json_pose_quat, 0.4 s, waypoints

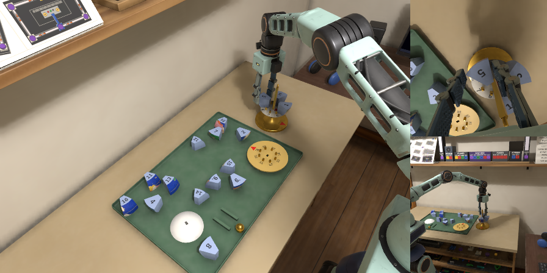R 590 -383 114, 1 0 -100, -33 -94 0, 51. Base. Camera 198 425 791, 45 -53 -72, -78 -63 -3
{"arm": {"position": [0.590, -0.383, 0.114], "rotation": [0.001, -0.986, 0.168, -0.004], "gripper": 0.051}, "base": [0.000, 0.000, 0.000]}

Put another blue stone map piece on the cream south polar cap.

{"arm": {"position": [0.590, -0.383, 0.122], "rotation": [0.001, -0.986, 0.168, -0.005], "gripper": 0.054}, "base": [0.000, 0.000, 0.001]}
